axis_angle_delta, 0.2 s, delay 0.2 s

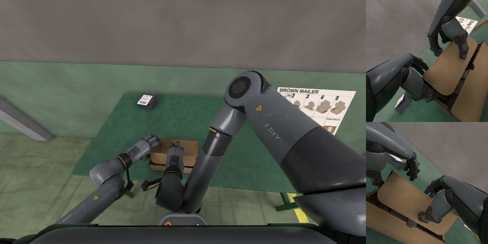R 388 38 135, 47 -5 -88, 88 -9 47, 54, tips 17 11 124, 27 82 125, 6 82 125, -13 40 67. L 421 139 132, 51 -31 -80, -57 57 -59, 63, tips 17 -8 124, 27 -87 125, 6 -87 124, -16 -87 121. Base. Head 0 49. Camera 127 0 668, 66 0 -75, 0 -100 0

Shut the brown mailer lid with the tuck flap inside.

right position: 0.1 0.0 -0.6; rotation: -0.01 -1.00 0.01 1.1; gripper: 5.3; thumb: 0.1 0.2 0.0; index: 0.0 0.0 0.0; middle: 0.0 -0.1 0.0; ring: 0.0 0.0 0.0
left position: 0.0 0.0 0.0; rotation: -0.27 0.84 0.48 0.1; gripper: 6.3; thumb: 0.1 0.0 0.0; index: 0.0 0.0 0.0; middle: 0.0 0.0 0.0; ring: 0.0 0.0 0.0
base: 0.0 0.0 0.0
head: -0.2 0.1
